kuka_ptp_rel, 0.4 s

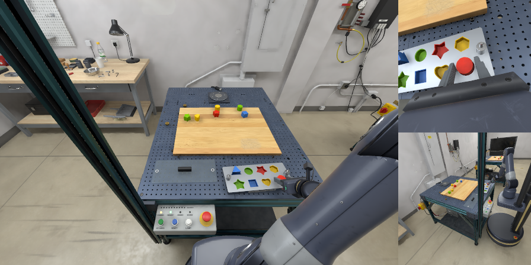R joints 54 38 117 90 39 37, 399 -233 45, 70 10 -71, 14 -99 0, 46. Torso joints 480. Base. Head 0 43. Camera 23 153 691, 73 0 -68, 0 -100 0

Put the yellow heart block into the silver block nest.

PTP_REL {A1 -2.13, A2 -5.69, A3 0.10, A4 -5.27, A5 -0.74, A6 9.13}
GRIP(59.1)
